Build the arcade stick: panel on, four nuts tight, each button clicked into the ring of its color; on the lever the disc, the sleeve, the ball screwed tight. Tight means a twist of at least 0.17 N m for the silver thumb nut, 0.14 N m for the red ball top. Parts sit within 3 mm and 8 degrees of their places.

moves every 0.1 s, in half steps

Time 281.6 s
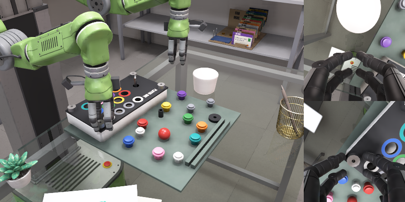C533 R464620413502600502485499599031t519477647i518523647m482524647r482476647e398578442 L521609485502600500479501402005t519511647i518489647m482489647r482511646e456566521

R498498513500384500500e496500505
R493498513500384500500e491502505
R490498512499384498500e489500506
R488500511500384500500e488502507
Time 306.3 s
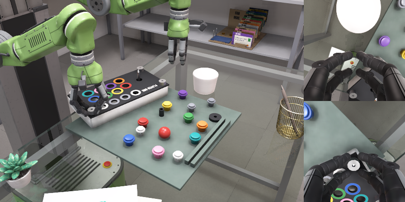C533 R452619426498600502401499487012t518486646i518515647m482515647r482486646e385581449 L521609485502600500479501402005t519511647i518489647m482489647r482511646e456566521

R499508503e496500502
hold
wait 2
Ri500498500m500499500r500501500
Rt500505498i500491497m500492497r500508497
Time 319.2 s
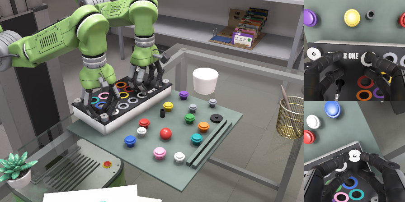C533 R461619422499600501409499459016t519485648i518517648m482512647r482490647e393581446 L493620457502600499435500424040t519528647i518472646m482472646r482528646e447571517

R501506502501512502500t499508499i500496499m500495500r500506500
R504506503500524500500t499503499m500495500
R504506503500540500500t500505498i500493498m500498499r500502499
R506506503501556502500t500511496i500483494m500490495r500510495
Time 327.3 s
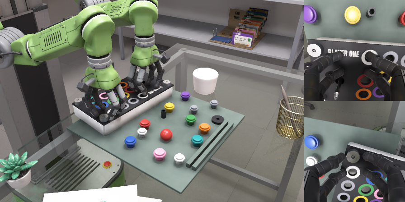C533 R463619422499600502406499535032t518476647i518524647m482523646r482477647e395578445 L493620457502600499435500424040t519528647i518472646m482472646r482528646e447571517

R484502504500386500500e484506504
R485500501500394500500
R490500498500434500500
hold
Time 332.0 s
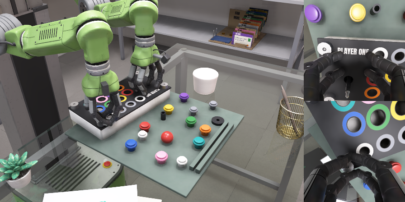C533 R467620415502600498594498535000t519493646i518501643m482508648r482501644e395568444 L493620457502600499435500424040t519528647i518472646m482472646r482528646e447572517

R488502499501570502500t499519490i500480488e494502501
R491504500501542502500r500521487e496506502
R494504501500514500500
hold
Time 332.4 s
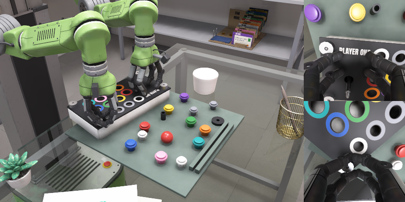C533 R465620415501600498600499502000t518494646i518501643m482508648r482501644e394569444 L493620457502600499435500424040t519528647i518472646m482472646r482528646e447572517

Rr500522486
R498502501501500502500
hold
hold
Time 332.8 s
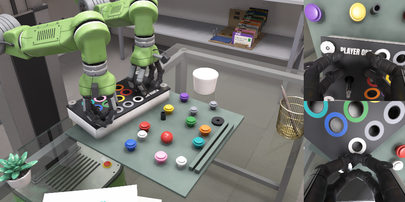C533 R465620415501600498600499502000t518494646i518502643m482507648r482499644e394568444 L493620457502600499435500424040t519528647i518472646m482472646r482528646e447572517

hold
hold
R498498501t501516491i500482490m500473484r500520488
R496494500t501509495i500491496m500483491r500510495
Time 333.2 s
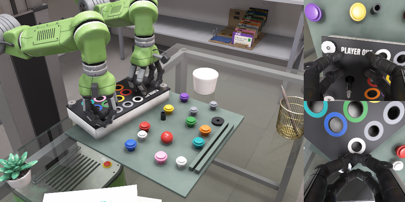C533 R465620415501600498600499502000t518494646i518502643m482507647r482499644e394568444 L493620457502600499435500424040t519528647i518472646m482472646r482528646e447572517

R496490500t501496499i500508502m500502498r500492501
R496486500t500486500i500518503m500513499r500481502
R494484501t500484500i500521503m500516499r500479502
R492486502e495500503
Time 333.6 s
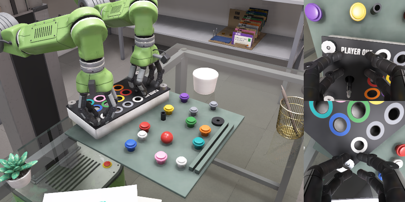C533 R463617415501600498600499502018t518482646i518516646m482516646r482484646e393567445 L493620457502600499435500424040t519528647i518472646m482472646r482528646e447572517

R492490489
R494496476
R497498481
hold
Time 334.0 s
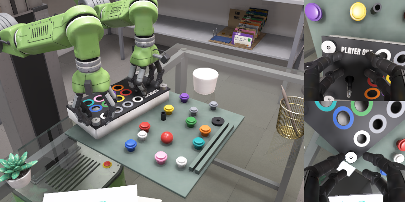C533 R462616411501600498600499502031t518476646i518523647m482523646r482477647e393567444 L493620457502600499435500424040t519528647i518472646m482472646r482528646e447572517

hold
hold
hold
hold
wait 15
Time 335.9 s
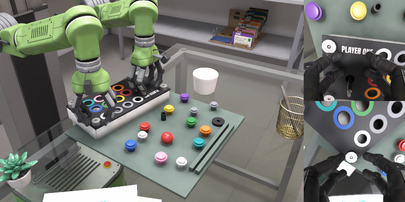C533 R462616411501600498600499502031t518476646i518524647m482523646r482477647e393567444 L493620457502600499435500424040t519528647i518472646m482472646r482528646e447572517

hold
hold
hold
hold
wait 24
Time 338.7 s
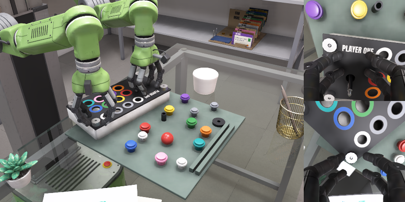C533 R462616411501600498600499502031t518476646i518524647m482523646r482477647e393567444 L493620457502600499435500424040t519528647i518472646m482472646r482528646e447572517

hold
hold
hold
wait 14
R494502494
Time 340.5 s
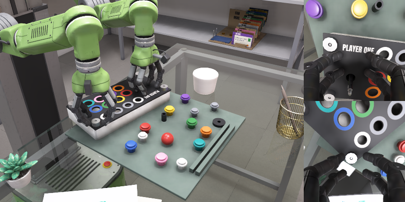C533 R462616411501600498600499502031t518476646i518524647m482523646r482477647e393567444 L493620457502600499435500424040t519528647i518472646m482472646r482528646e447572517

R488506490
R490510494
R496512497
R499512498
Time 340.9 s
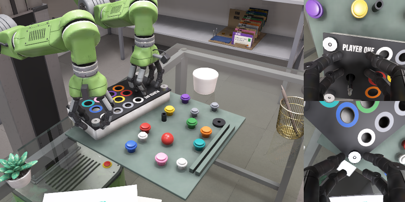C533 R460618410501600498600499502031t518476646i518524647m482523646r482477647e392569444 L493620457502600499435500424040t519528647i518472646m482472646r482528646e447572517

R500512500
R500508500
hold
hold
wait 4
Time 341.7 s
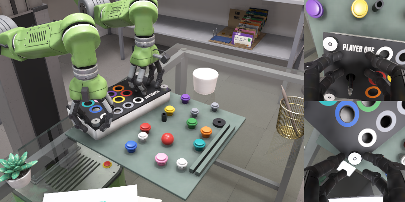C533 R460620410501600498600499502031t518476646i518524647m482523646r482477647e392569444 L493620457502600499435500424040t519528647i518472646m482472646r482528646e447572517

R502502499 L497508504
R503502496 L497502504
R502502495 L499494503
R500502496 L499486503
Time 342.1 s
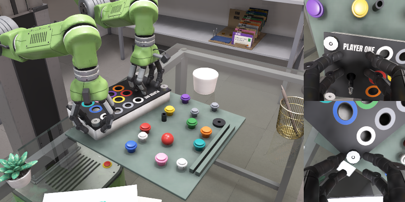C533 R461620409501600498600499502031t518476646i518523646m482523646r482477647e393570444 L493619457501600499435501424040t519528647i518472647m482472647r482528647e447572517

L499478503
L499474503
L499466503
L506462506500498500500
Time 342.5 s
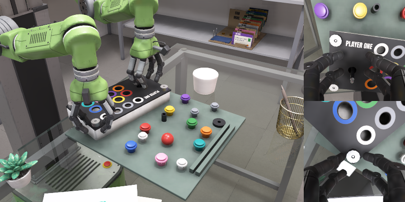C533 R461620408501600498600499502031t518476646i518524646m482523646r482477647e393570444 L493613458502600499435500424040t519528647i518472647m482472647r482528647e448569517

L522468520500494500500
L541476535500488500500
L565484549500484500500
L582488556500480500500
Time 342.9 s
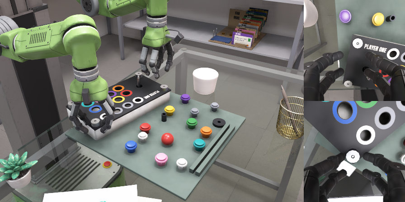C533 R461620408501600498600499502031t518476646i518524646m482523646r482477647e393570444 L505608466502600499443500418040t519528647i518472647m482472647r482528647e450565518

L587490560502478499500
L582492561502478499500
L570494555502480499500
L557496547502484499500
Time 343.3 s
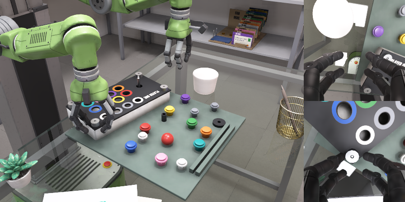C533 R461620409501600498600499502031t518476646i518524646m482523646r482477647e393570444 L522607478501600500457500410040t519528647i518472647m482472647r482528647e458563518

L539500531501490497500
L522502520501494497500
L510502510
hold
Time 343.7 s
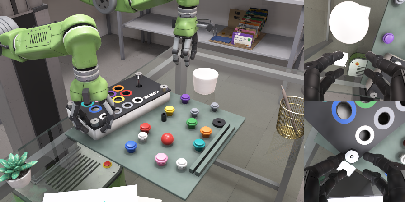C533 R461620409501600498600499502031t518476646i518524646m482523646r482477647e393570444 L527607482501600500460501408040t519528647i518472647m482472647r482528647e461563518

hold
L497498499
hold
hold
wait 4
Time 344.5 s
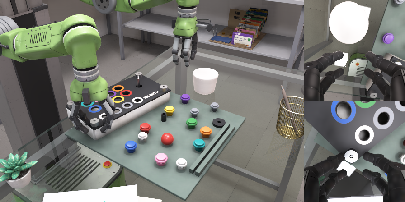C533 R461620409501600498600499502032t518476646i518524646m482523646r482477647e393570444 L526607482502600500460501408040t519528647i518472647m482472647r482528647e461563518

hold
R498502501
Rt500501500
R496502500t500500501
R494500501t500503499i500496499m500496499r500505498
R491500500t500506498i500492498m500492498r500509497
Rt500504499i500493499m500494499r500506499e496514502
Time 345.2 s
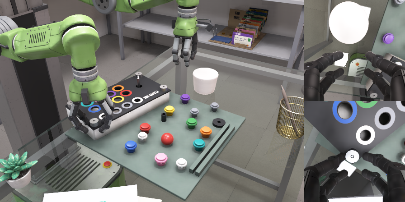C533 R460620409501600498600499502027t519478646i518521645m482520645r482481645e392570444 L526607482502600500460501408040t519528647i518472647m482472647r482528647e461563518

Rt500507498i500490497m500490497r500510497
Rt500515495i500479492m500479492r500521492
Rt500524489i500468483m500468483r500532483
R498498501t500524488i500468482m500473484r500527484
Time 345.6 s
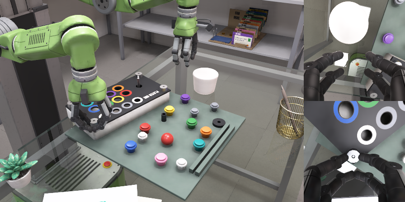C533 R460620409501600498600499502015t519483645i518514644m482506641r482495641e392570444 L526607482502600500460501408040t519528647i518472647m482472647r482528647e461563518

R498498501t500525488i500467482m500476486r500524486
hold
hold
Rt500524488i500468482m500477486r500523486
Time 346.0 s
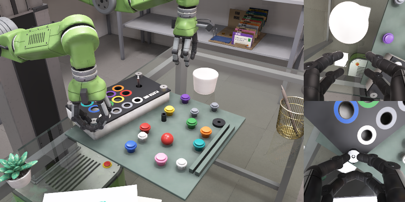C533 R460620409501600498600499502010t519486644i518512643m482504641r482498640e392570444 L526607482502600500460501408040t519528647i518472647m482472647r482528647e461563518

R498500501500504500500m500476485
R496500500500514500500
R496500500500524500500
R492502502500538500500
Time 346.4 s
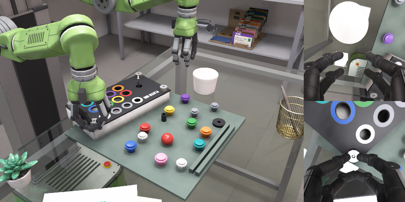C533 R459620408501600498600499492010t519486645i518512644m482505642r482498641e391570444 L526607482502600500460501408040t519528647i518472647m482472647r482528647e461563518

R490502503500548500500i500467481m500475484
R490502503500552500500
R493502504500548500500
R496502502500528500500
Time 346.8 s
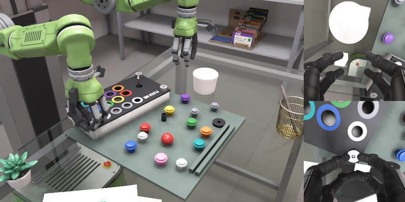C533 R458620408500600498590499457012t519485645i518513644m482506643r482497641e390568445 L526607482502600500460501408040t519528647i518472647m482472647r482528647e461563518

hold
hold
hold
hold
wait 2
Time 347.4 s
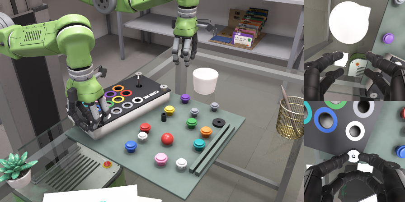C533 R458620408500600498589499454015t519484646i518515645m482506643r482497641e390567445 L526607482502600500460501408040t519528647i518472647m482472647r482528647e461563518

Rt500522490i500470484m500478487r500520488
Rt500509497i500487495m500491496r500508496
Rt500500499i500499500m500500501r500500501
Rt500499500i500499500m500501500r500499500
Rt500499500i500500499m500501500r500499500
Rt500499500i500501500m500501499r500498499
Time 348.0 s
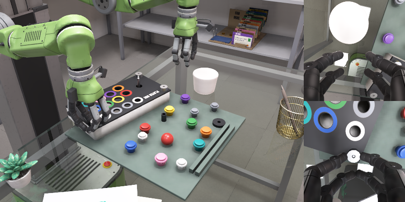C533 R458620408500600498589499453020t519481646i518517646m482509644r482495642e390567445 L526607482502600500460501408040t519528647i518472647m482472647r482528647e461563518

Rt500495500i500505500m500509500r500490501
Ri500505501m500511502r500486503
Ri500505501m500512503r500487504
Rt500499501m500508502r500491503
